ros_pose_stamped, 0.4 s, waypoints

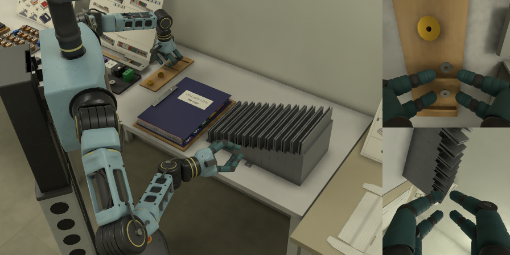R 442 -180 170, 96 23 -14, -5 65 76, 9, tips 19 -13 131, 19 13 131, -19 13 131, -19 -13 131. L 398 555 17, 0 -1 -100, -59 80 -1, 26, tips 19 21 109, 19 -21 109, -19 -21 109, -19 21 109. Base. Camera 105 -1153 1211, 16 72 -67, 96 -27 -7
right_pose: {position: {x: 0.4422, y: -0.1804, z: 0.1702}, orientation: {x: 0.237, y: 0.716, z: 0.347, w: 0.557}}
right_gripper: {position: 0.0092}
right_thumb: {thumb_x: 0.0185, thumb_y: -0.0126, thumb_z: 0.1309}
right_index: {index_x: 0.0186, index_y: 0.0128, index_z: 0.1308}
right_middle: {middle_x: -0.0186, middle_y: 0.0130, middle_z: 0.1308}
right_ring: {ring_x: -0.0186, ring_y: -0.0129, ring_z: 0.1311}
left_pose: {position: {x: 0.3981, y: 0.5551, z: 0.0174}, orientation: {x: 0.313, y: -0.950, z: 0.003, w: 0.000}}
left_gripper: {position: 0.0259}
left_thumb: {thumb_x: 0.0186, thumb_y: 0.0210, thumb_z: 0.1090}
left_index: {index_x: 0.0186, index_y: -0.0211, index_z: 0.1089}
left_middle: {middle_x: -0.0186, middle_y: -0.0210, middle_z: 0.1089}
left_ring: {ring_x: -0.0186, ring_y: 0.0214, ring_z: 0.1089}
base: {forward: 0.0000, left: 0.0000, turn_left: 0.000}

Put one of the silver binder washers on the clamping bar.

right_pose: {position: {x: 0.4424, y: -0.1806, z: 0.1701}, orientation: {x: 0.238, y: 0.716, z: 0.347, w: 0.557}}
right_gripper: {position: 0.0083}
right_thumb: {thumb_x: 0.0185, thumb_y: -0.0121, thumb_z: 0.1305}
right_index: {index_x: 0.0186, index_y: 0.0122, index_z: 0.1308}
right_middle: {middle_x: -0.0186, middle_y: 0.0131, middle_z: 0.1308}
right_ring: {ring_x: -0.0186, ring_y: -0.0123, ring_z: 0.1307}
left_pose: {position: {x: 0.3981, y: 0.5551, z: -0.0010}, orientation: {x: 0.309, y: -0.951, z: 0.002, w: 0.002}}
left_gripper: {position: 0.0262}
left_thumb: {thumb_x: 0.0186, thumb_y: 0.0218, thumb_z: 0.1095}
left_index: {index_x: 0.0186, index_y: -0.0205, index_z: 0.1084}
left_middle: {middle_x: -0.0186, middle_y: -0.0219, middle_z: 0.1090}
left_ring: {ring_x: -0.0186, ring_y: 0.0214, ring_z: 0.1092}
base: {forward: 0.0001, left: 0.0001, turn_left: 0.000}
